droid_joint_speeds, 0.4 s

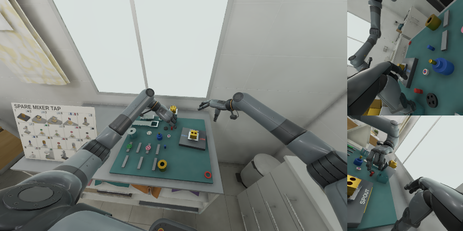R joints 61 41 -54 70 107 -44 -45, 710 -47 113, 14 30 -94, 38 86 33, 96, tips 17 -13 122, 29 106 123, 6 107 125, -18 107 121. L joints 35 35 -16 81 91 -87 -100, 611 161 69, 32 -32 -89, 46 87 -15, 39, tips 17 -8 124, 27 -84 125, 6 -43 75, -13 -40 66. Torso joints 637. Base. Head 15 43. Camera 131 21 597, 71 19 -68, 26 -97 0

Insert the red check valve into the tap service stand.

[0.00, 0.00, 0.00, 0.00, 0.00, 0.00, 0.00, 0.00, 0.000, 0.000, 0.000, 0.000, 0.000, 0.000, 0.000, 0.000, 0.000, 0.000, 0.000, 0.000, 0.00, -0.02, -0.01, -0.05, -0.01, 0.02, -0.05, 0.82, 0.000, -0.024, 0.000, -0.002, 0.026, 0.000, 0.000, 0.000, 0.000, 0.000, 0.000, 0.000, 0.000, 0.000, 0.000, 0.000, 0.00, 0.00]
